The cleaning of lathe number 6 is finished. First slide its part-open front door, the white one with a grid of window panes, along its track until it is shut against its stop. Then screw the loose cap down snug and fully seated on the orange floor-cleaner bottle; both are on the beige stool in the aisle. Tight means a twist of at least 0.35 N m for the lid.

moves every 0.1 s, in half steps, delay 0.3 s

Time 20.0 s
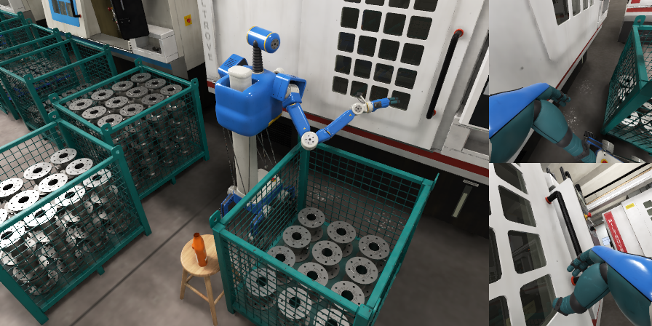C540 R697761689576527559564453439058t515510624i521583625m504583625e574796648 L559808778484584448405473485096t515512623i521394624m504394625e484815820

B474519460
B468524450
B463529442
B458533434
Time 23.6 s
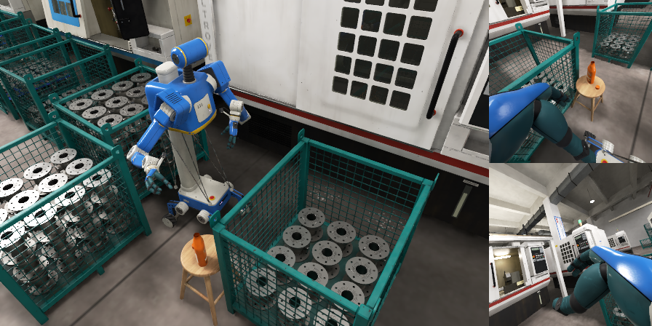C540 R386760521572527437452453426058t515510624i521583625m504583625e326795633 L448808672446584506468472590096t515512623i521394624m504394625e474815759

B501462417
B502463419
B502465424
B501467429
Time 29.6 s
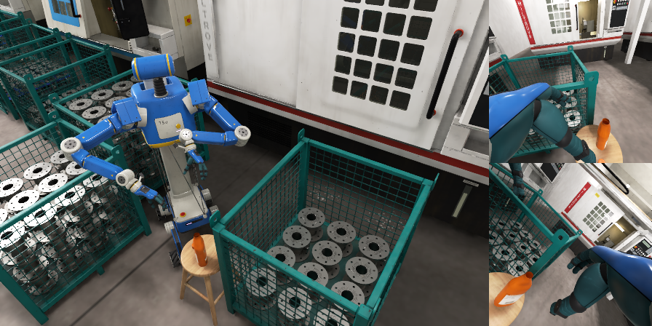C540 R371816548525596487586472457072t515504625i524590626m506590625e263752595 L412806595475582449409498541096t515512623i521394624m504394625e476786655

R558542536503462516500 L539532485480476502500e499530536
R556542536503462516500 L541534484480476502500e491542543
R550542538503462516500 L541534484480478502500e487548549
R546540537501462516500 L540534487478478503500e483548550
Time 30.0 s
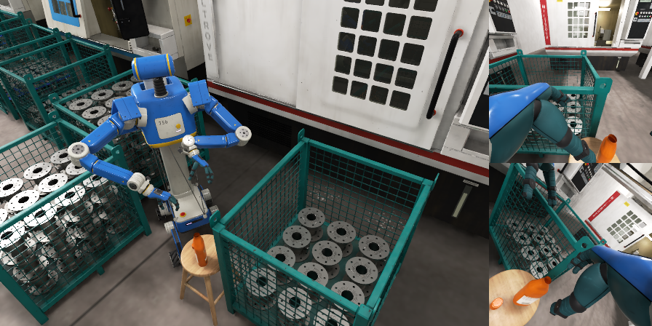C540 R382825555516599494597483480072t515504625i524590626m506590625e275753585 L419812591483574435403500525096t515512623i521394624m504394625e477790660

R542536537501464515500 L536532488480480502500e478546547
R538532532502470512500 L530528490482484504500e476542542
R529524524501478508500 L525522492486488502500e479534532
R520516517500484506500 L517514494490490501500e482526523
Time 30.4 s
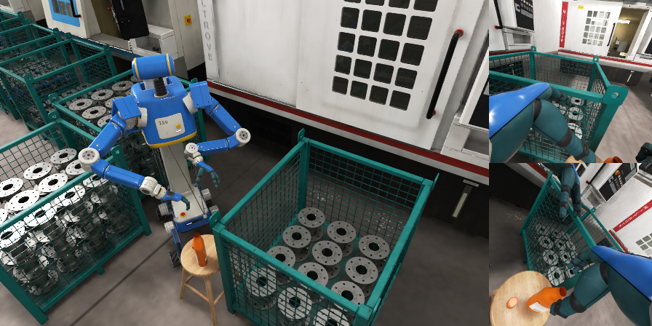C540 R392834562506600499600494506072t515504625i524590626m506590625e289758579 L428819587493565424400501510096t515512623i521394624m504394625e475798669

R509506510 L509506497e489514512
hold
R499498503500500500500
hold
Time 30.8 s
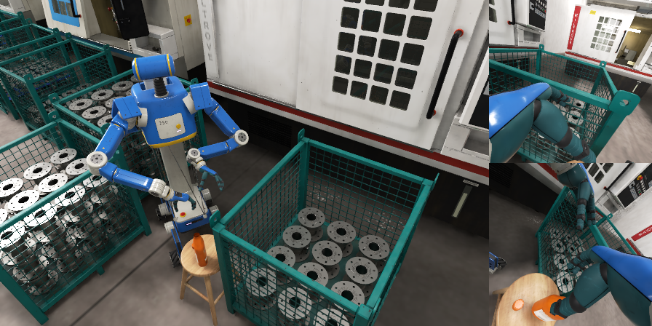C540 R397839566500600500598500521072t515504625i524590626m506590625e298762576 L433823585499558419400500502096t515512623i521394624m504394625e471805676

R498498501
hold
R498500501 L499500503
R501504502e503512501 L499506503e500508500
R501514502e503522501 L501516502e500518500
R501526502e502532499 L501526502e499528498
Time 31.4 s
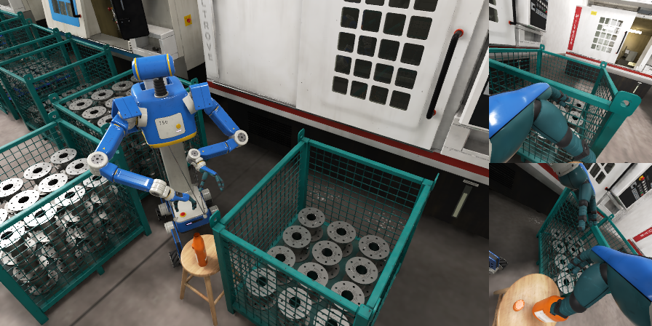C540 R397839566500600500598500521072t515504625i524590626m506590625e299762576 L433824585499558419400500502096t515512623i521394624m504394625e470806677

R499536503e502538499 L501534502e499538498
R499544503e502546499 L501542502e499544498
R499550503e503552501 L501550502e498548501
R500556500e504556501 L501556502e497550503
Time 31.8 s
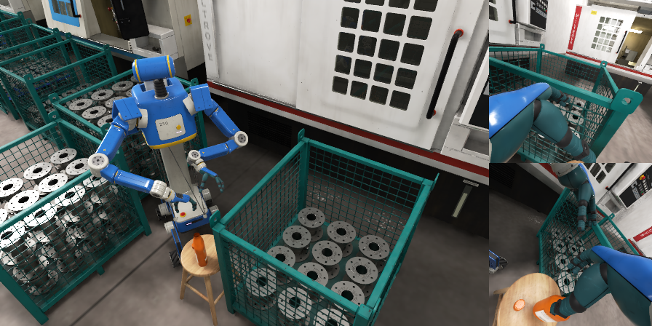C540 R397843566500600500598500521072t515504625i524590626m506590625e299766576 L433827585499558419400500502096t515512623i521394624m504394625e470809677

R501550502e504554501 L499552503e498550501
R501546502e502550499 L498546501e497548499
R501542502e502548499 L498542501e499546498
R499542503e502546499 L501542502e499546498
